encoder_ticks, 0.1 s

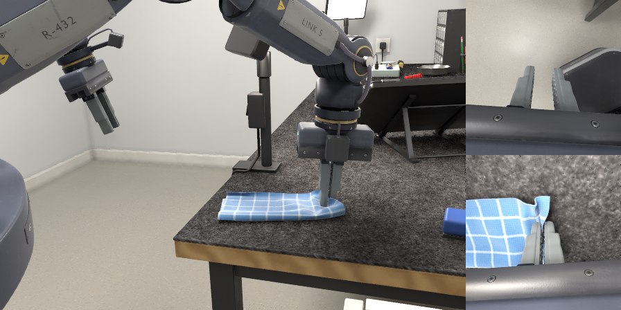R joints 3 62 5 57 -24 67 -49, 618 -208 14, -7 4 -100, 86 -51 -8, 3. L joints -22 10 -1 137 -45 29 22, 345 133 113, 30 -8 -95, -55 -83 -11, 21. Torso joints 429. Camera 202 -730 297, 41 86 -30, 89 -44 -5
2087,2749,2105,2697,1773,2812,1492,3,1800,2163,2033,3601,1539,2377,2298,21,429

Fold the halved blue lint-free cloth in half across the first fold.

2086,2745,2104,2708,1772,2807,1496,4,1800,2163,2034,3601,1539,2377,2298,21,429
